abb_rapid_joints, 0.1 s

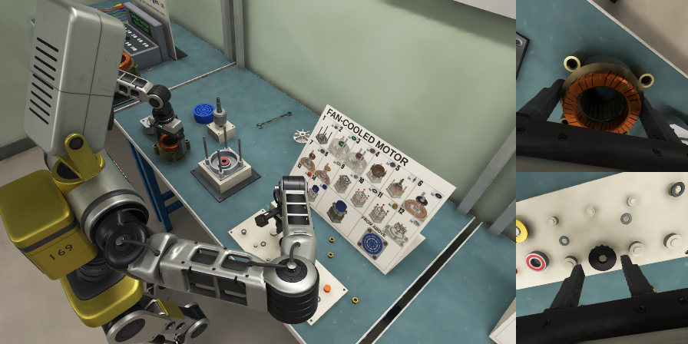R joints 107 60 -119 111 -87 74 -131, 408 -277 55, 0 0 -100, 0 100 0, 53. L joints 110 68 -123 124 87 -73 74, 352 281 44, 0 0 -100, -34 94 0, 100. Torso joints 430. Base. Camera 23 -614 863, 43 53 -73, 77 -64 0
T_ROB_R: MoveAbsJ [107.4,60.0,-119.3,111.3,-87.0,73.8,-131.3], vmax, fine, tool0;
T_ROB_R: g_MoveTo 52.6;
T_ROB_L: MoveAbsJ [109.5,68.2,-123.4,123.7,87.4,-73.2,73.7], vmax, fine, tool0;
T_ROB_L: g_MoveTo 99.7;
Set_torso [430.1];
Set_base [0.0,0.0,0.0];

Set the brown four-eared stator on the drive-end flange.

T_ROB_R: MoveAbsJ [107.5,60.4,-119.4,111.6,-87.2,73.7,-131.3], vmax, fine, tool0;
T_ROB_L: MoveAbsJ [112.1,68.3,-121.1,124.6,90.5,-76.7,73.4], vmax, fine, tool0;
T_ROB_L: g_MoveTo 90.0;
